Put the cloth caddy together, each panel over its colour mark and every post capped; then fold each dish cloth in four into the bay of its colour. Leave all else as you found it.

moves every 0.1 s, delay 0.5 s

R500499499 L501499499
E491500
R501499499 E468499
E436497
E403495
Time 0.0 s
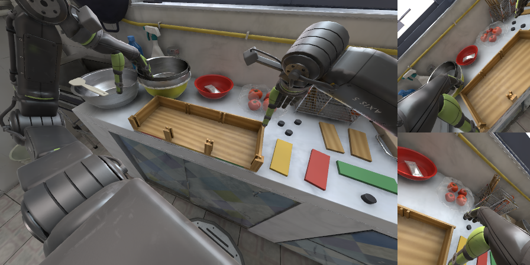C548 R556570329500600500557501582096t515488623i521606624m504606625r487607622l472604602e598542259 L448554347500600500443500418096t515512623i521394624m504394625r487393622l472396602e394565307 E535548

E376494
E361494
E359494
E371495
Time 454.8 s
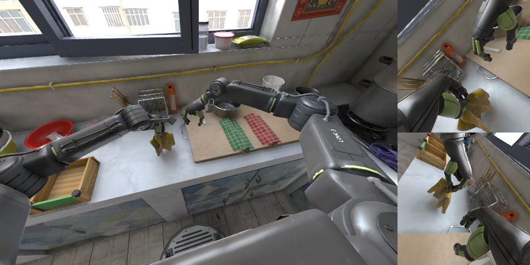C548 R492617364500600499403500526044t515517624i524576625m506576625r490540566l479539560e579565318 L453617346500600502503502400000t517455621i523441625m504444624r490457556l478458551e393575271 E485548

L476484481499498500500
L472489479e481492475
L468493478499499500500e479493469
L466496478500498500500e480494466
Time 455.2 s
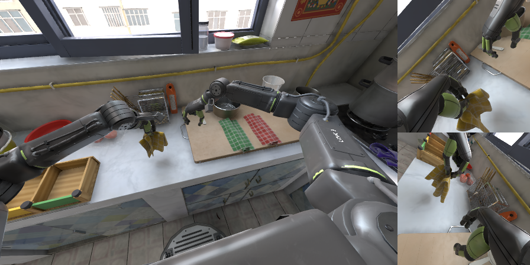C548 R493617364500600500403500526044t515517624i524576625m506576625r490540566l479539560e579565318 L444607337500600501505501400000t517455621i523441625m504444624r490457556l478458551e385570265 E485548

L465497479500498500500e482494465
L466498479500498500500
L467497479
L467497478499498500500
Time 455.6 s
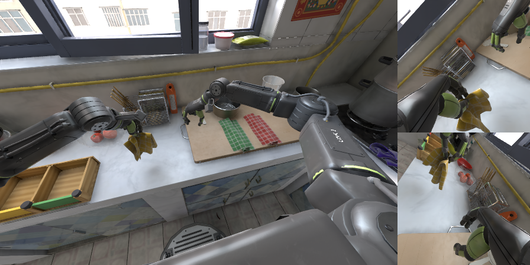C548 R492617364500600499403500526044t515517624i524576625m506576625r490540566l479539560e579565318 L434602330500600500507500400000t517455621i523441625m504444624r490457556l478458551e377567254 E485548

L466498478
L465498478500498500500
L465498477500498500500
L466498477
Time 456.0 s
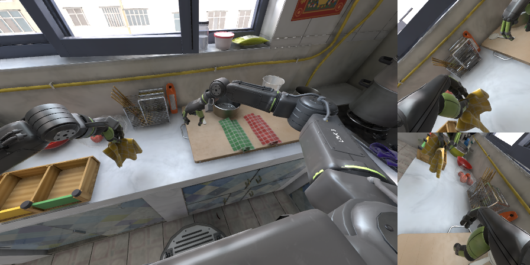C548 R493617364500600499403500526044t515517624i524576625m506576625r490540566l479539560e579565318 L419601321500600501509501400000t517455621i523441625m504444624r490457556l478458551e370564238 E485548

L467498477500498500500
L466499478
L466499479500498500500
L466499479
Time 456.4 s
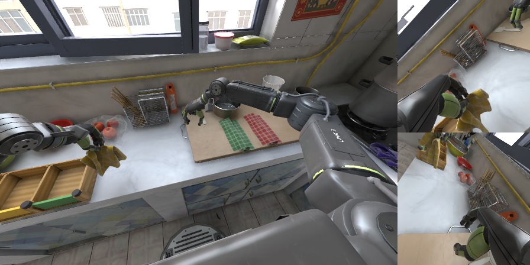C548 R493617365500600500403500526044t515517624i524576625m506576625r490540566l479539560e579565319 L404600312500600500512500401000t517455621i523441625m504444624r490457556l478458551e367561220 E485548

L467498478500498500500
L466498478500498501500
L467498479500498501500
L467498479500498500500
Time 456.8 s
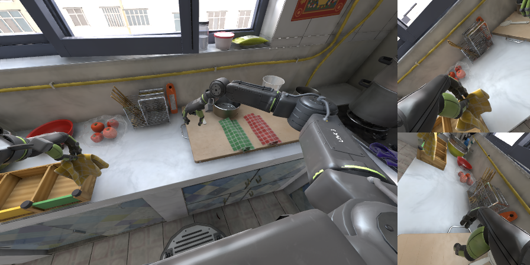C548 R493617365500600500403500526044t515517624i524576625m506576625r490540566l479539560e579565319 L387600301500600500515500401000t517455621i523441625m504444624r490457556l478458551e367557204 E485548

L469498479500498500500
L471500479500498500500e506497484
L473502480
L473503481500499500500
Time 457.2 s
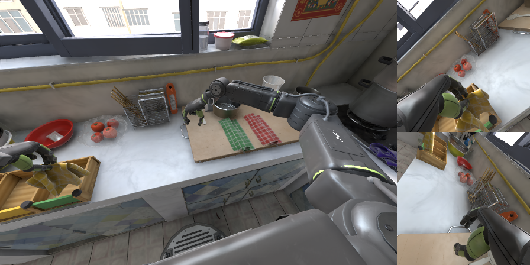C548 R493617365500600500403500526044t515517624i524576625m506576625r490540566l479539560e579565319 L374600293500600500517500401000t517455621i523441625m504444624r490457556l478458551e370552192 E485548

L474505481500498501500
L475505482
L475505481500498500500
L476505480
